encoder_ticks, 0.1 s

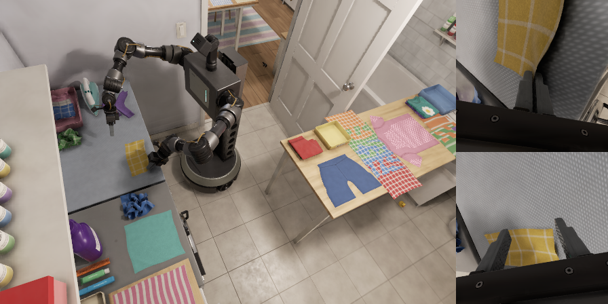R joints 114 15 -126 79 -40 18 1, 684 -100 976, 30 30 -91, -24 -90 -37, 64. L joints 99 31 -123 113 -38 -41 55, 603 171 858, 65 -17 -74, -72 19 -67, 2. Torso joints 680. Base. Camera 799 1013 2238, -40 -40 -83, -80 60 9
3344,2216,615,2952,1591,2250,2056,64,3170,2399,649,3338,1611,1582,2679,2,680,0,0,2048

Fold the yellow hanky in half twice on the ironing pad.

3344,2215,615,2950,1591,2252,2055,64,3168,2395,653,3302,1624,1608,2655,3,680,-13,0,2048
